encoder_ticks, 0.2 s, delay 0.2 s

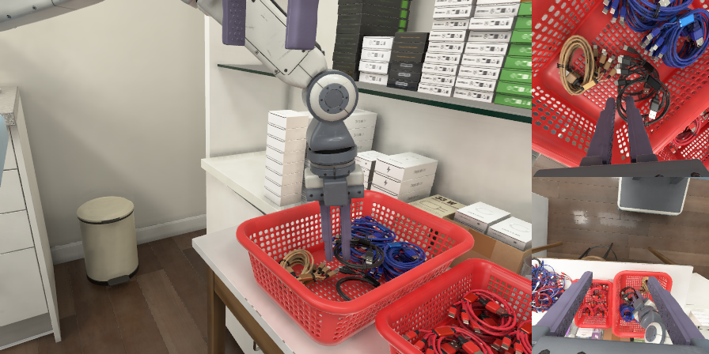R joints 9 -7 113 0 74 -9, 564 -230 402, 0 0 -100, 0 100 0, 80. L joints -32 61 69 2 41 -97, 778 -137 93, 13 -11 -99, 78 -61 17, 14. Torso joints 700. Camera 419 -463 392, 52 78 -36, 84 -54 5
2151,1972,3328,2048,2891,1945,80,1678,2739,2828,2065,2514,949,14,700

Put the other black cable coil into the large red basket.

2151,1972,3328,2048,2891,1945,80,1678,2746,2821,2065,2512,950,10,700
